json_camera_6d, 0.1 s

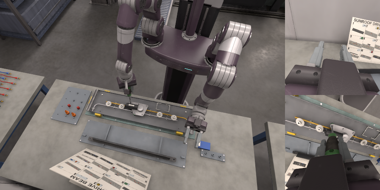R -82 -26 947, 2 50 87, 96 -25 12, 31. L 231 232 779, -38 84 -39, -93 -32 21, 45. Base. Camera 1015, -2 -50 -87
{"right": {"position": [-0.082, -0.026, 0.947], "rotation": [-0.274, -0.831, 0.484, 0.962, -0.248, 0.118], "gripper": 0.031}, "left": {"position": [0.231, 0.232, 0.779], "rotation": [-0.053, -0.441, -0.896, -0.925, -0.316, 0.210], "gripper": 0.045}, "base": [0.000, 0.000, 0.000]}

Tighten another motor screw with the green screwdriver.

{"right": {"position": [-0.081, -0.025, 0.949], "rotation": [0.046, -0.868, 0.494, 0.999, 0.028, -0.044], "gripper": 0.000}, "left": {"position": [0.232, 0.232, 0.779], "rotation": [-0.053, -0.441, -0.896, -0.925, -0.316, 0.210], "gripper": 0.045}, "base": [0.000, 0.000, 0.000]}
